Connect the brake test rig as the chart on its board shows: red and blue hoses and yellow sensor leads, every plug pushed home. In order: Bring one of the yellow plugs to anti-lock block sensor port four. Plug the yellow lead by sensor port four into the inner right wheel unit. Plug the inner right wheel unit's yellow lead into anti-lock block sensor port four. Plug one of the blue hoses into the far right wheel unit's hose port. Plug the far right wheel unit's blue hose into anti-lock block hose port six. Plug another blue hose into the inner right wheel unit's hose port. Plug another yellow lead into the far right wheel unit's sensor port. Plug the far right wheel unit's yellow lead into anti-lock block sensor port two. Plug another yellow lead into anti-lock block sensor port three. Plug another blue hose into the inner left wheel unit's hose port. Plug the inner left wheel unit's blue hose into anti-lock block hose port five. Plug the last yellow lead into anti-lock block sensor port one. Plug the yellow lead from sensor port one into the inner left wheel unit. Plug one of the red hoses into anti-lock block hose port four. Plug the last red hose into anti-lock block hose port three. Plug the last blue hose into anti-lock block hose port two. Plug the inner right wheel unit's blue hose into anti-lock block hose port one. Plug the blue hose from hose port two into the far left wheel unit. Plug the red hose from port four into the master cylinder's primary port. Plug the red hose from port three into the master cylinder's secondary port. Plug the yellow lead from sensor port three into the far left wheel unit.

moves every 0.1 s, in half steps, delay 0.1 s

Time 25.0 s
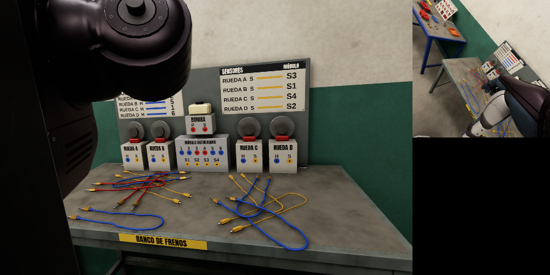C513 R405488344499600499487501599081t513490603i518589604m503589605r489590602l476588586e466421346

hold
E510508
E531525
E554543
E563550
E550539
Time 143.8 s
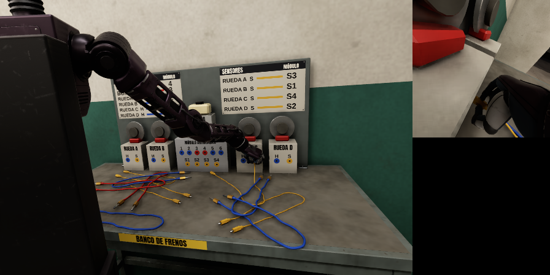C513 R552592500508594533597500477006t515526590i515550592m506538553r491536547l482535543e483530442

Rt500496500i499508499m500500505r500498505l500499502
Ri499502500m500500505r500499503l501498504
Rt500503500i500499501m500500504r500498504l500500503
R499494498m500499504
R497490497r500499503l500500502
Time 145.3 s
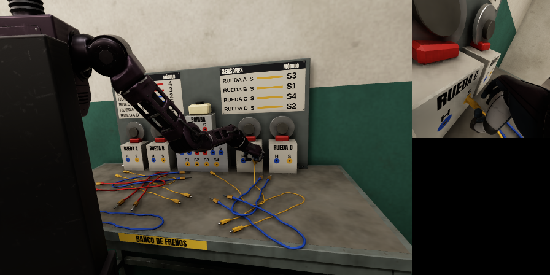C513 R550587497509591540600493495013t514521590i514558592m506536562r491533555l482533550e482539427

R487496491506478492500
R488498493505484495500
R492498494503490495500
hold
hold
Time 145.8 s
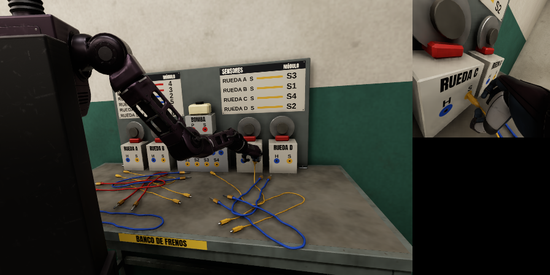C513 R548586495508589545598486511013t514521590i514558592m506536562r491533555l482533550e482542419

hold
hold
hold
R499500502
hold
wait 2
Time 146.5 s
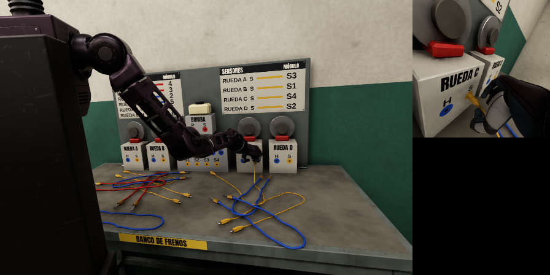C513 R548587496508589545598486511013t514521590i514558592m506536562r491533555l482533550e482542419

R484498496501496502500
R469498492500492506500
R450500490500488508500e501506463
R438500492499484511500
R430500494499482511500
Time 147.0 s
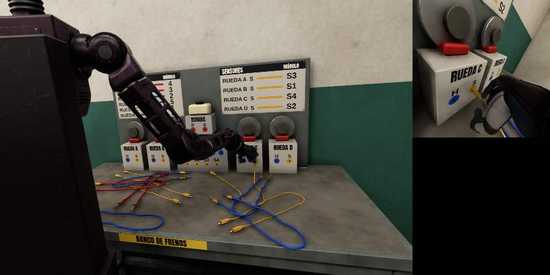C513 R541587494501589546598490517013t514521590i514558592m506536562r491533555l482533550e482543414

R431500497499482511500
R433502503499484513500
R434504507499482513500
R437508512500484508500
R441510518499484504500
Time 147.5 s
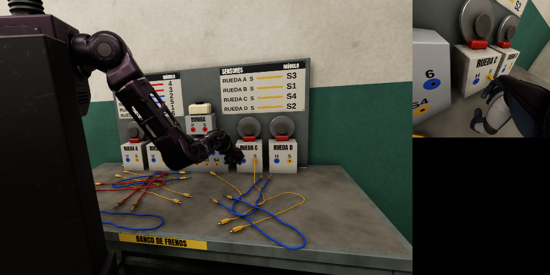C513 R524587495486589544595500531013t514521590i514558592m506536562r491533555l482533550e480545407

R442514524500484500500
R443518527500484500500
R442526532500486500500
R447528535500486500500
R457524532500488500500
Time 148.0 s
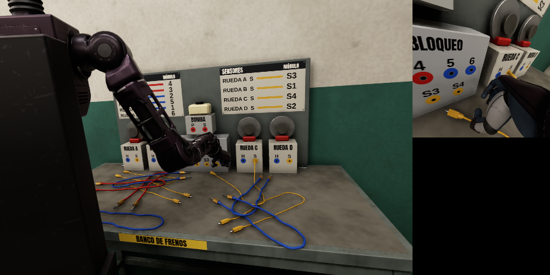C513 R510592501480589541590501543013t514521590i514558592m506536562r491533555l482533550e476547409

R467516525500492500500
R481508513
R493504504500498500500
hold
hold
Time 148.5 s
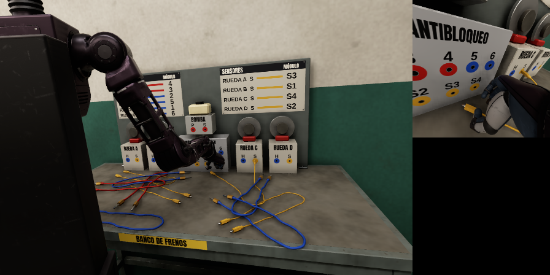C513 R504596506478589540588501548013t514521590i514558592m506536562r491533555l482533550e473548413

hold
R498500501
R497504503
R495508505500498500500
R495510505
R495510505
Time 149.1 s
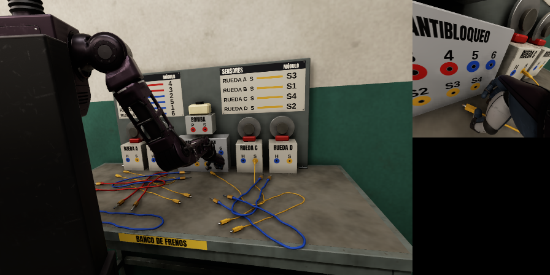C513 R504597506477589540588501548013t514521590i514558592m506536562r491533555l482533550e473547414

R495510503500498500500
R497510503
R497510505
R498510507500498500500
R495508505
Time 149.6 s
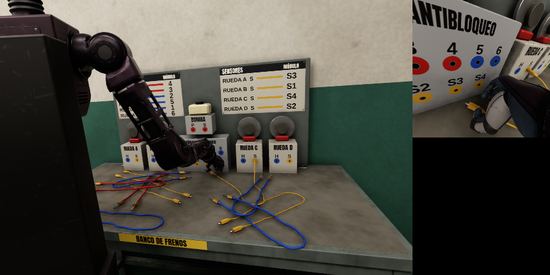C513 R504599507477589540587501549013t514521590i514558592m506536562r491533555l482533550e473547416

R495508505501498498500
R495510503
R497510503500498500500
R496512501
R498510501
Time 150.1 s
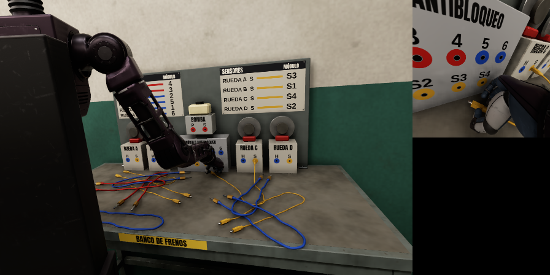C513 R503602509476589540586500551013t514521590i514558592m506536562r491533555l482533550e472547418

R498510501
R498508501
R498508499
R498506499
R498504499
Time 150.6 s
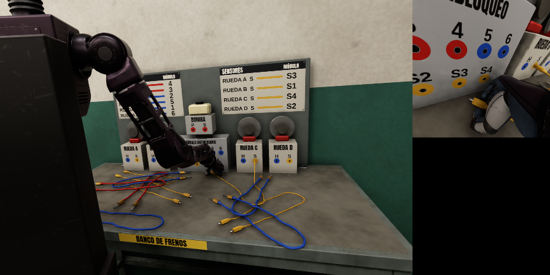C513 R503605509476589539586501551013t514521590i514558592m506536562r491533555l482533550e472547419

R498504499
R498506499m499501500
R498500501
Rm499500501
Ri499499500m500500501
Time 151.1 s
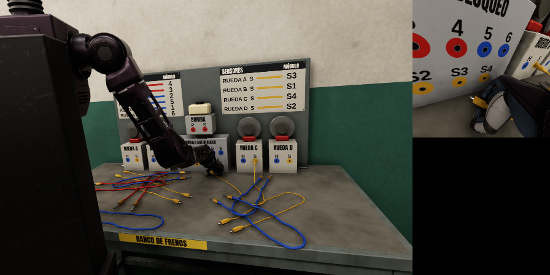C513 R503605509476589540586500551013t514521590i514558591m505537562r491533555l482533550e472547419

hold
R498500499
Rm500500501
hold
hold
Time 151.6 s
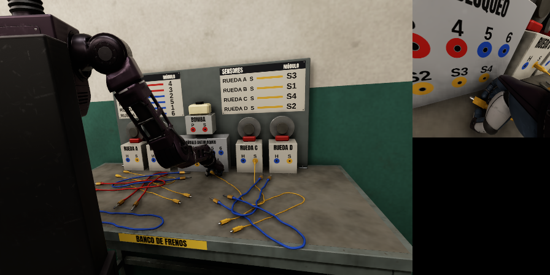C513 R503605509476589539586500551013t514521590i514557591m505537562r491533555l482533550e472547419

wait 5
Ri499500500
hold
hold
Rt501505500i501495500
hold
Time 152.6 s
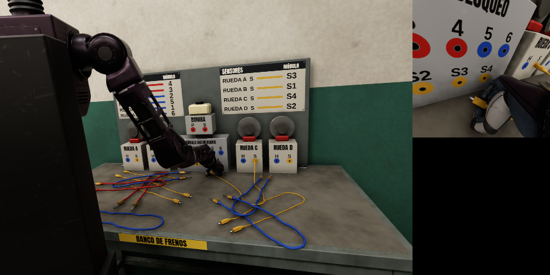C513 R503605509476589539586500551013t514521590i514557591m505536563r491533555l482533550e472547419

hold
Ri500495500
R498500501t500501500i500495500
Rt499498500i500495500
R498502499t499499499i500499499
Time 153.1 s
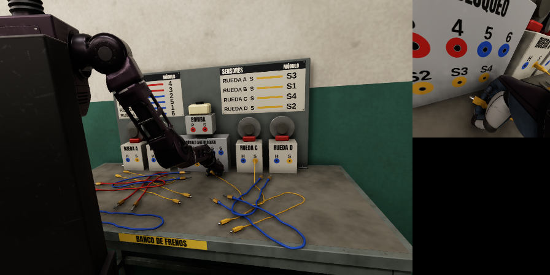C513 R503605509476589539586500551005t515526590i515551592m505536563r491533555l482533550e472547419

Rt500504498i501496497m500500498r500500498l500500498
Rt501509497i501493496m500500497
Rt501510496i501492496r500500497
R498500501t501510496i501492497m500500497l501500498
Rt501510496r500500498
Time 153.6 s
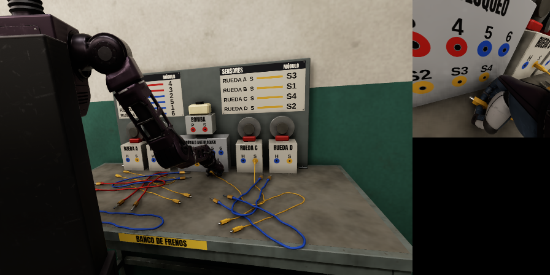C513 R503605509476589539586501551003t515527590i516547590m505537560r492533554l482533548e472547419

Rt501506498i501495499m500500497r500500498l501500498
R498502501i501496499r500500498l500500498
Ri501495498m500500497r500500498
R498500501t501508497i501494497r500500498l500500498
Ri501493496m500500498r500500498
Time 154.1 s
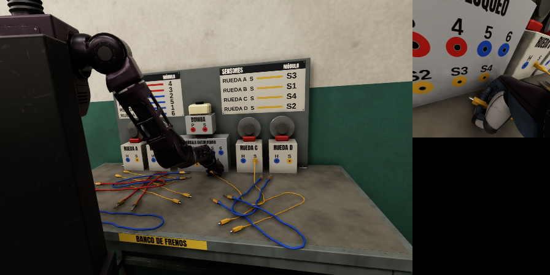C513 R503605509476589540586500551002t515527590i516548591m505537556r492533551l482533546e472547419

Rt501510496i501492496m500500498r500501498l500501498
Rt501508496i501493496m500501498
Rt501507497i501494498
Rt500504498i500497499r500501499l500501499
hold
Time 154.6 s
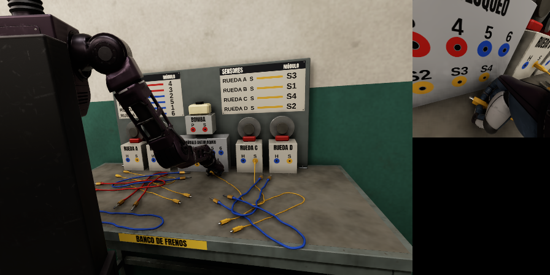C513 R503605509476589539586501551003t515527590i515548591m505537553r492534548l482534543e472547419

R498500501507500504500r500501499
R498500501515500509500r500501500
R499498498519500509500
R499496498519500509500t501506498i501496498
R498496501512500507500t501505499i501497499r499501499
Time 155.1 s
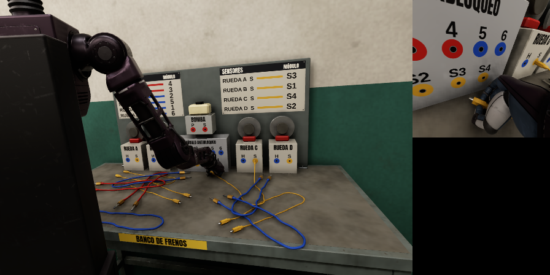C513 R503605509472584546586500551003t515527590i515548591m505538553r492535547l482535543e473547417

R498496501t501504499
R498494501i500497499
R498492499t501504498
R497488497r500500501
R497484495
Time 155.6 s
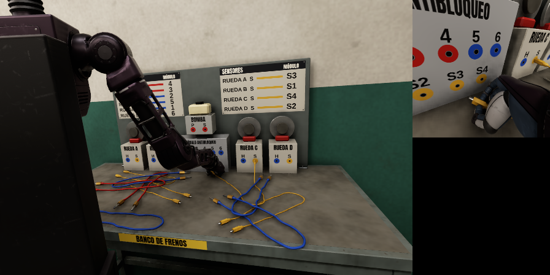C513 R503604509469581551586500551003t515527590i515548592m505538553r491536547l482535543e474547416

R498478492
R496476491
R496480493500508500500
R495488495498516501500
R497494497498522499500
